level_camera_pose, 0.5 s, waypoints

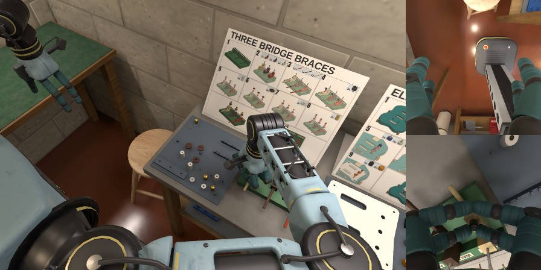R 150 664 342, 1 100 -1, -43 1 90, 0, tips 19 -6 108, 19 6 107, -19 10 109, -19 -10 109. L -392 506 500, 0 100 0, 86 0 -52, 112, tips 19 66 131, 19 -66 131, -19 -66 131, -19 66 131. Base. Camera 1553, 2 81 59, 100 -2 0
R538666335501600499457501590000t500500500i500500500m500500500r500500500 L402626375500600500586500448112t500500500i500500500m500500500r500500500 B500500500

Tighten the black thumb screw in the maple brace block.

R537666337500600499481501598000t500502498i500496497m500493495r500507495
